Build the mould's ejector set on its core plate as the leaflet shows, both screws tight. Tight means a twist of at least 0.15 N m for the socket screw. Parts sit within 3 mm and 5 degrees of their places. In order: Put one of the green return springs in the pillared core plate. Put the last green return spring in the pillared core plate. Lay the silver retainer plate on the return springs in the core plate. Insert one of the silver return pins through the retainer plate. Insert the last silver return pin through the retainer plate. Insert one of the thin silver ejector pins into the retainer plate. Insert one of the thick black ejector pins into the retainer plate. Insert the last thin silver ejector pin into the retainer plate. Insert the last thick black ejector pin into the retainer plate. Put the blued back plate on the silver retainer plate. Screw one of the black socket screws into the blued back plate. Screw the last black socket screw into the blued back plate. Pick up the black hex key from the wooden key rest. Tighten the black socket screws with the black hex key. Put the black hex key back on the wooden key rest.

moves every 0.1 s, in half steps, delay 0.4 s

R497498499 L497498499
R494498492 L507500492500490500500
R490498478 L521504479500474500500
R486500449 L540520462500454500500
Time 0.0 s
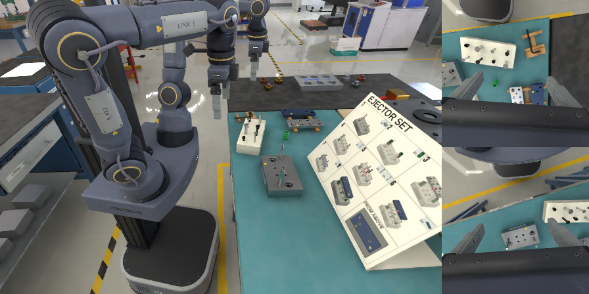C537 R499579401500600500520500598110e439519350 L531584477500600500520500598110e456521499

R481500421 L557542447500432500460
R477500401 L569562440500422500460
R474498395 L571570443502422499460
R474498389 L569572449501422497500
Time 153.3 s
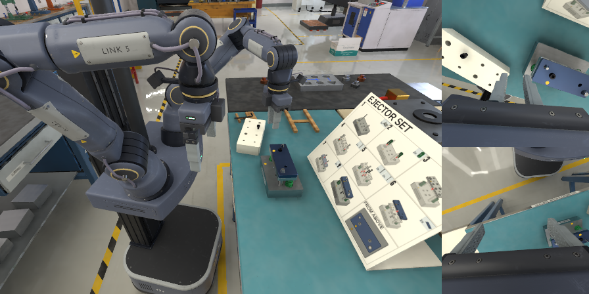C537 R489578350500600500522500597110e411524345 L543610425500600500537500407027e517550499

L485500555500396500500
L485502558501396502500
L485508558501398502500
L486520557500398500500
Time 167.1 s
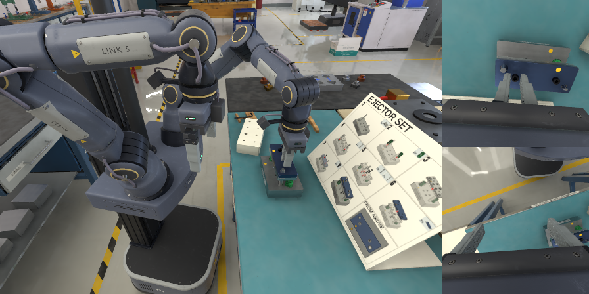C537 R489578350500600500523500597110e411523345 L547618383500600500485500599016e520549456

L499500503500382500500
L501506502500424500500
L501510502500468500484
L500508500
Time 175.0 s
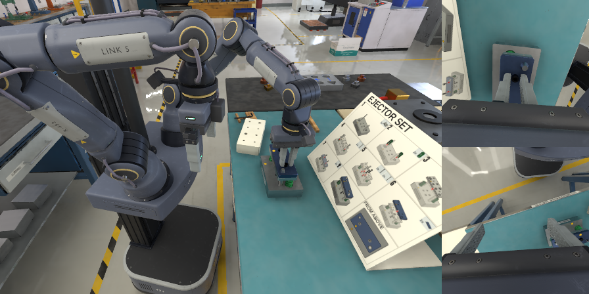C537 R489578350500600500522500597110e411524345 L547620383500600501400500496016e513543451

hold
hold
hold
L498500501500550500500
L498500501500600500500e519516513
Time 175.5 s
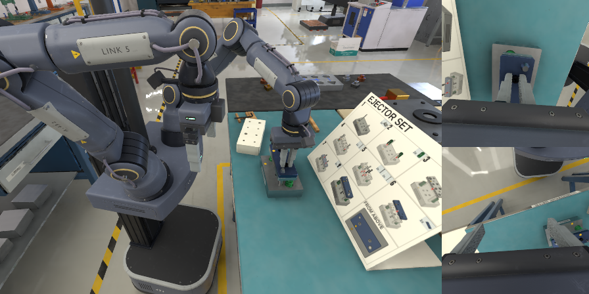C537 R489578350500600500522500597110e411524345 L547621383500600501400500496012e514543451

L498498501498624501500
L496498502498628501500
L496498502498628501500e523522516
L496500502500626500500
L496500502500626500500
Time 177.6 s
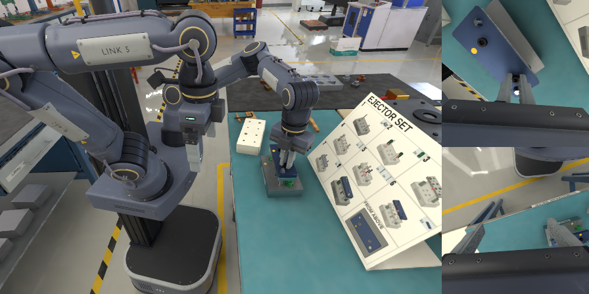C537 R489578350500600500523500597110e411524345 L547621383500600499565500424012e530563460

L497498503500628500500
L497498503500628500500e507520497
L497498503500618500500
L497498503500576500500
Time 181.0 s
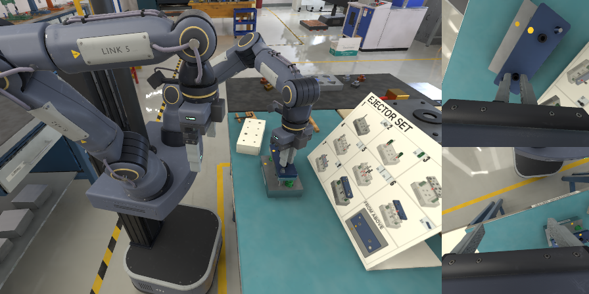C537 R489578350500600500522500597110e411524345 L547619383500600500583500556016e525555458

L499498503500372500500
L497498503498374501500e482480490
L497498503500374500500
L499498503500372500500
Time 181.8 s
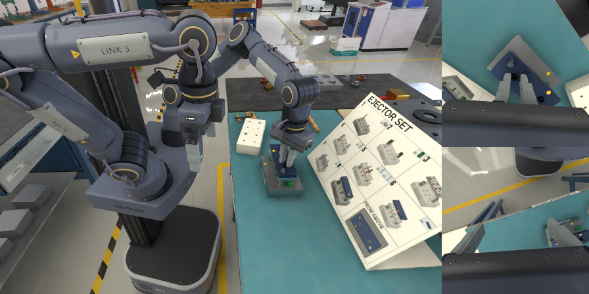C537 R489578350500600500522500597110e411524345 L547619384500600501427499568016e517546455

L499512503
hold
hold
hold
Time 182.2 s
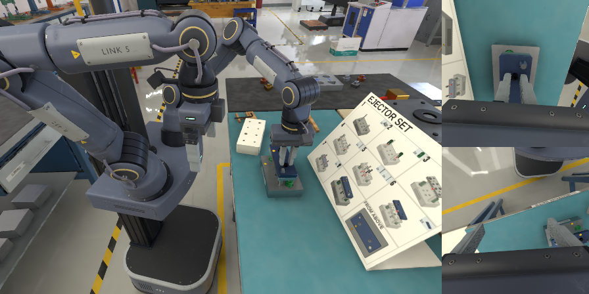C537 R489578350500600500522500597110e411524345 L547619384500600500400500498016e513543452

hold
hold
hold
L496498502500550500500
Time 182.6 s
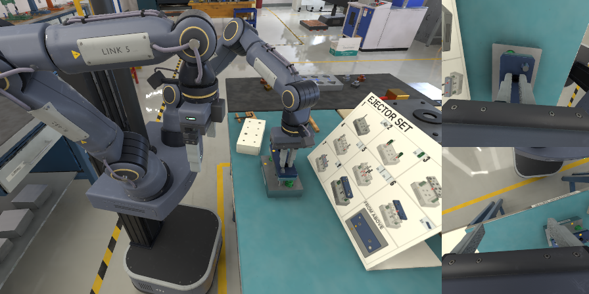C537 R489578350500600500522500597110e411524345 L547621384500600501400500496012e514543452

L498498501500600500500e521516512
L498498501500624500500
L498498501500626500500
L498498501501626502500e524526513
L498498501501626502500
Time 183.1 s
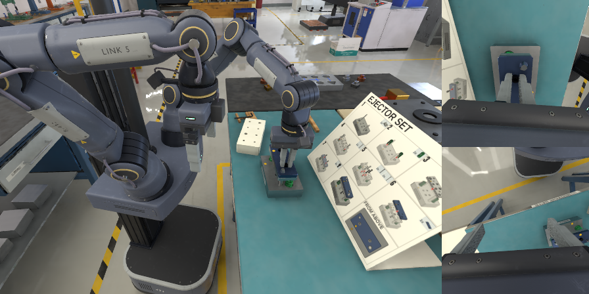C537 R489578350500600500522500597110e411524345 L547621384500600501402500519012e514544452

L496498502501626502500
L496500502498628501500
L496500502500626500500e521526512
L496500502500628500500
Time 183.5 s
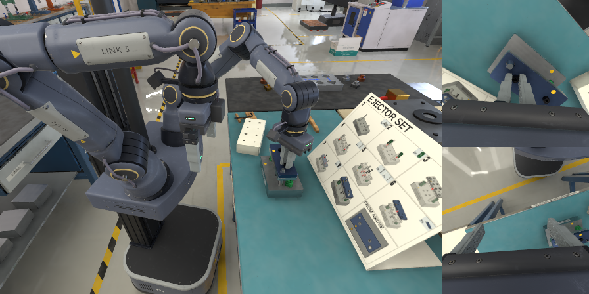C537 R489578350500600500523500597110e411524345 L547621384501600501452500588012e519548455

L496500502501628502500
L496500502501628502500e519526507
L496500502501626502500
L497500503500628500500e518528505
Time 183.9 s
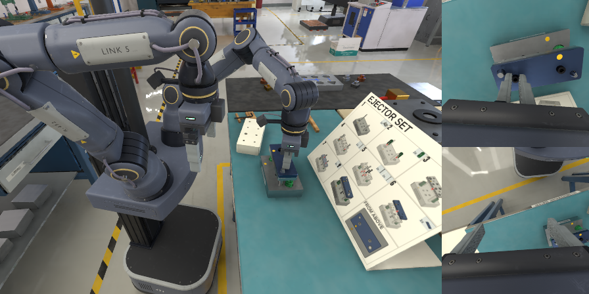C537 R489578350500600500523500597110e411524345 L547621383501600500539500592012e523552458

L497500503500628500500
L497500503500628500500
L497500503500628500500e514524502
L497500503500628500500
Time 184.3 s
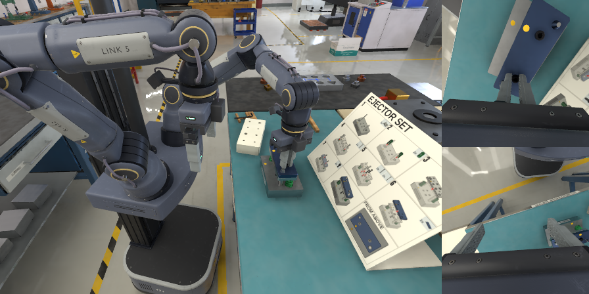C537 R489578350500600500522500597110e411524345 L547621383500600499596500527012e526557459

L499500503500626500500e513528500
L499500503500628500500
L499500503500626500500e513526499
L499500503500628500500
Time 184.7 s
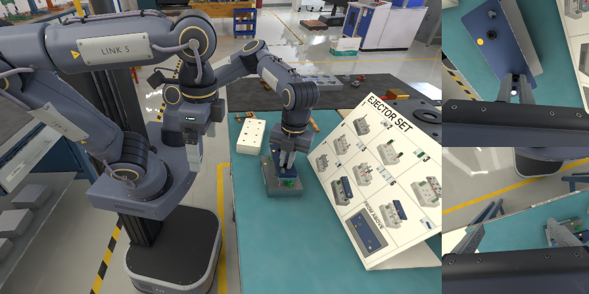C537 R489578350500600500522500597110e411524345 L547621383500600499581500441012e529561460

L497500503500628500500
L497500503500626500500e509524500
L499502503500626500500
L499502503500618500500
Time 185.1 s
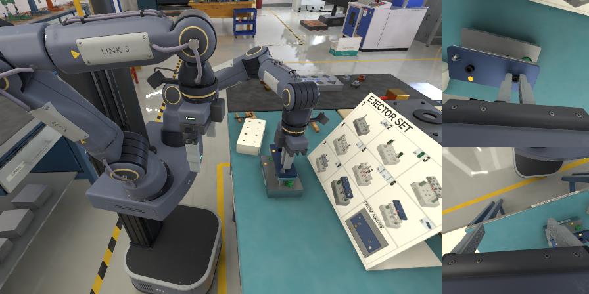C537 R489578350500600500522500597110e411524345 L547621383499600500504500400012e531566460

L499502503500578500500
L498502501500530500500
hold
L498502501500500500500
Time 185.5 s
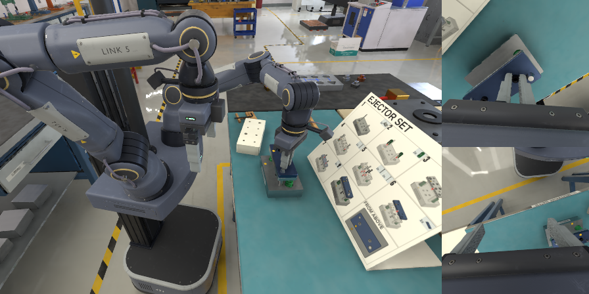C537 R489578350500600500523500597110e411524345 L547621384500600500425500434012e533571460

hold
L498502501500500500514
L498502501500500500504
hold
L498502501500498500500
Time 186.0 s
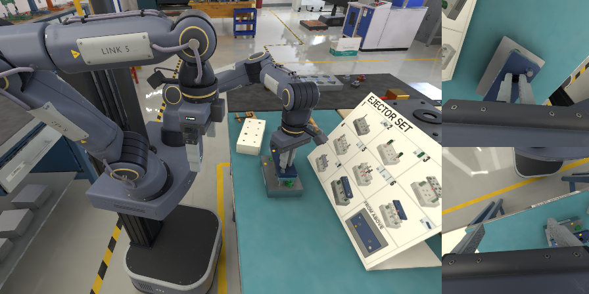C537 R489578350500600500522500597110e411524345 L547621384500600501411500454012e533571460

hold
hold
L496496500
L498488501
L497480499500492500500e498498496
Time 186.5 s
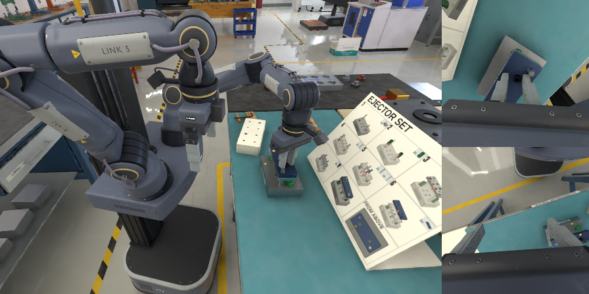C537 R489578350500600500522500597110e411524345 L547621384500600501411500454019e533571460

L497482499500450500500e497494497
L496492502500404500500e495488502
L499498503499380498500e494482505
L499500503499372498500
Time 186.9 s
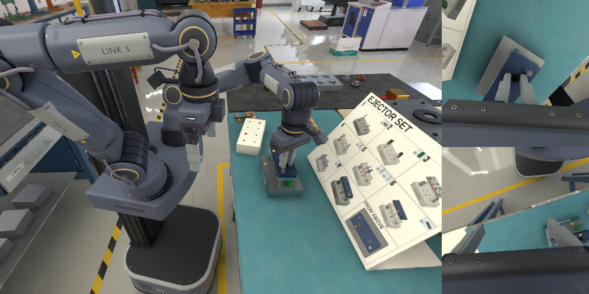C537 R489578350500600500522500597110e411524345 L547620384500600501411500454016e533571460

L498498501500372500500e492482501
L498498501500374500500
L499496503500376500500
L499496503500374500500e490480502
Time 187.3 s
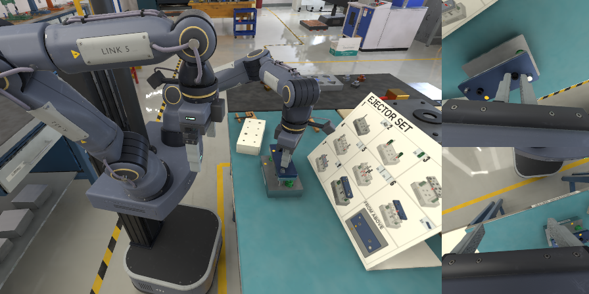C537 R489578350500600500522500597110e411524345 L547619383500600500459500409016e532569460

L499498503500372500500
L498500501500372500500
L499498503500374500500e488480499
L499498503499374498500
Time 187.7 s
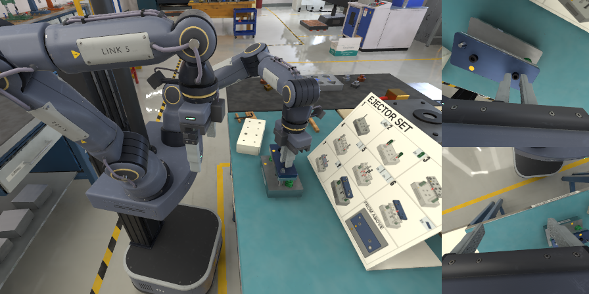C537 R489578350500600500523500597110e411524345 L547619383500600500545500411016e530564460

L499498503500372500500
L498496501500372500500e487478495
L498498501500372500500
L499498503500374500500
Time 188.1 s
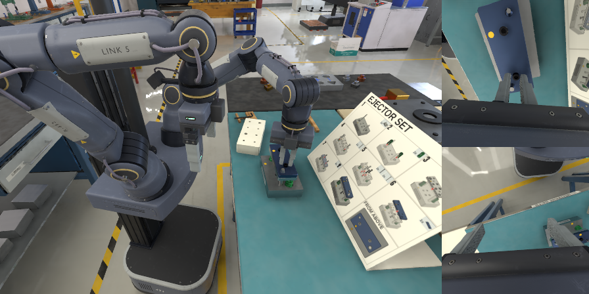C537 R489578350500600500523500597110e411524345 L547619384500600500598500480016e528559460

L498498501500374500500e485480491
L498498501500374500500
L498500501500372500500
L499498503499374498500e483480492
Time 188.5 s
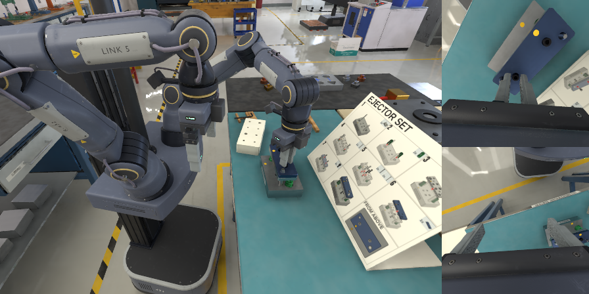C537 R489578350500600500522500597110e411524345 L547619384500600500576500565016e525555459

L499498503499374498500
L499500503500374500500
L498500501500376500500
L499498503500374500500e482484490
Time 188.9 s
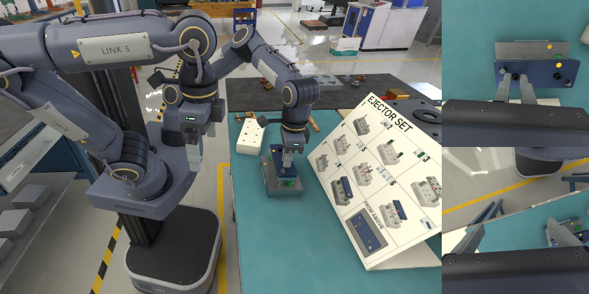C537 R489578350500600500523500597110e411524345 L547619383500600500496500600016e521550457

L499496503499372498500
L497500503500382500500
L496508502500424500500
L499516503500470500484
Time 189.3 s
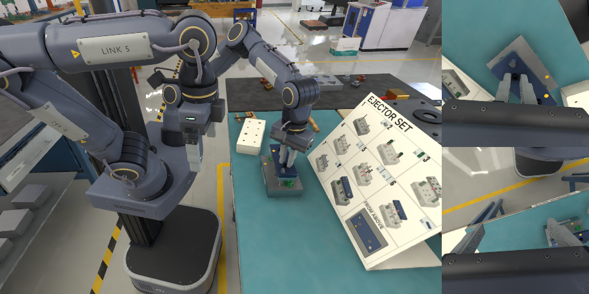C537 R489578350500600500522500597110e411524345 L547619383500600501420500560016e517546454

L499514503
L501504502499500498500
hold
hold
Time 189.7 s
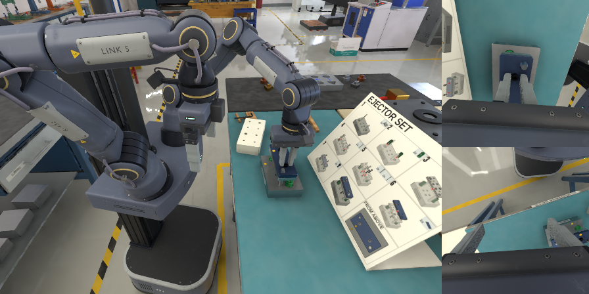C537 R489578350500600500522500597110e411524345 L547620384500600501400500497016e513543452

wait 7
L498496501500550500500e513512509
L498496501500600500500
L498498501498626501500
L498498501498624501500
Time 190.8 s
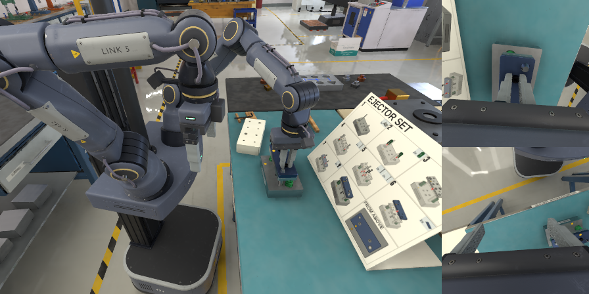C537 R489578350500600500522500597110e411524345 L547621384500600501400500496012e514543451

L498496501500626500500e524524513
L498496501500626500500
L498496501500626500500
L496496502500624500500e520524511
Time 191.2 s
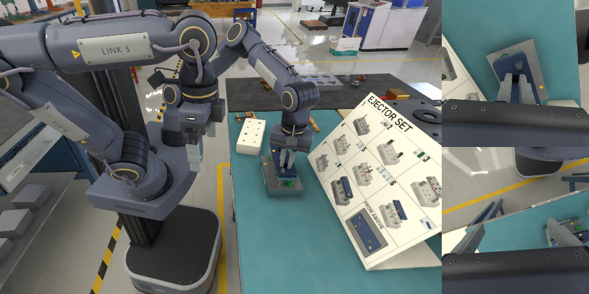C537 R489578350500600500522500597110e411524345 L547622384500600501413500550012e517546454

L496496502501626502500
L498496501501628502500
L498496501500624500500
L499496503500628500500e519526509
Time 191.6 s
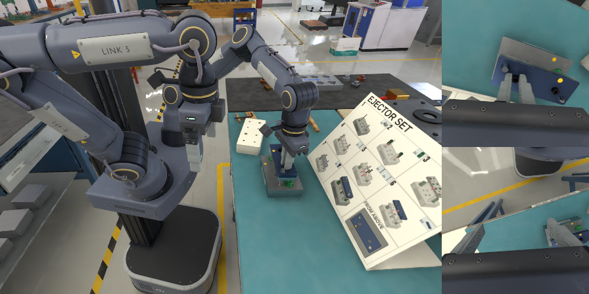C537 R489578350500600500522500597110e411524345 L547622384501600500485500599012e521550456

L497496503500628500500
L497496503500624500500
L497496503500628500500e515526504
L497496503500628500500
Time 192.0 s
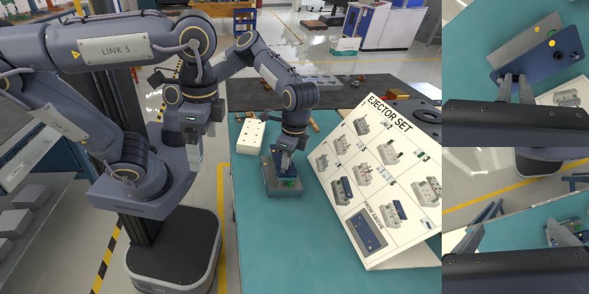C537 R489578350500600500522500597110e411524345 L547622383500600500567500574012e524554458

L496496502500628500500
L498496501500624500500e513524499
L498496501500624500500
L498496501500626500500
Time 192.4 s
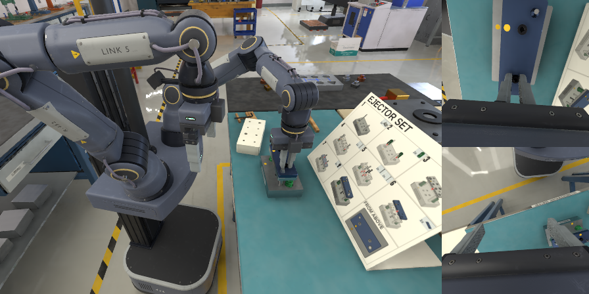C537 R489578350500600500523500597110e411524345 L547622383500600500600500493012e528559460

L499496503500626500500e511522499
L499496503500626500500
L498496501500626500500
L498496501500626500500e508522499
